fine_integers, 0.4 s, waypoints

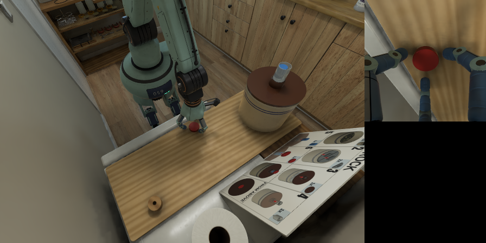R 388 25 42, 0 0 -100, 71 -71 0, 61, tips 0 -39 146, 33 19 147, -34 19 147. Base. Camera 732 -158 647, -52 20 -83, 46 88 -8
38790,2472,4189,-28977,-12030,-4,6137,0,-3869,14631,3348,1939,14680,-3360,1919,14651,0,0,0

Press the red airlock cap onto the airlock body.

38893,2462,3277,-28980,-12030,-9,6152,0,-3792,14627,3377,1963,14678,-3382,1925,14651,9,15,0
